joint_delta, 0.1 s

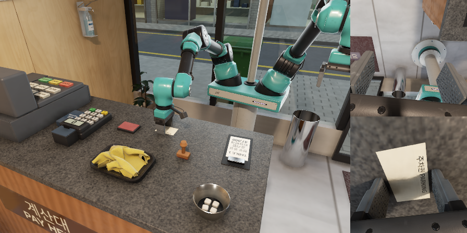R joints -12 65 57 -22 64 -76, 809 -124 872, 0 0 -100, 99 15 0, 65. L joints 4 30 70 -20 79 0, 657 447 1147, 0 0 -100, 0 -100 0, 94. Camera 1500 394 1423, -72 -48 -50, -55 83 -1

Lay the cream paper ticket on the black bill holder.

R502501505499494501498
